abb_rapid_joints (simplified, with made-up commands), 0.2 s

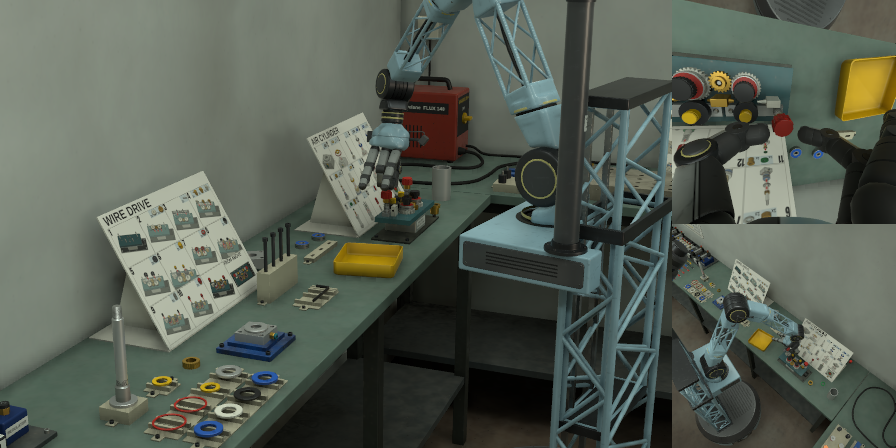R joints 6 21 -13 118 20 50 -138, 575 -106 136, -5 21 -98, -26 94 21, 34, tips 0 -30 158, 30 125 157, 0 27 160, -30 123 159. Torso joints 479. Base. Camera -812 2098 809, 55 -78 -28, -82 -57 -1
MoveAbsJ [6.2,20.8,-13.0,117.9,19.7,50.1,-138.1], v10, fine, tool0;
g_MoveTo 33.6;
Set_thumb [0.0,-29.7,158.1];
Set_index [30.3,124.8,156.8];
Set_middle [0.0,27.2,160.1];
Set_ring [-30.3,122.6,158.9];
Set_torso [479.2];
Set_base [0.0,0.0,0.0];

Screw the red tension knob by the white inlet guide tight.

MoveAbsJ [8.2,22.6,-8.3,115.3,12.2,53.3,-156.7], v100, fine, tool0;
g_MoveTo 34.1;
Set_thumb [0.0,-29.6,158.2];
Set_index [30.3,124.2,157.0];
Set_middle [0.0,27.1,160.0];
Set_ring [-30.3,125.2,156.3];
Set_base [0.0,-0.2,0.0];
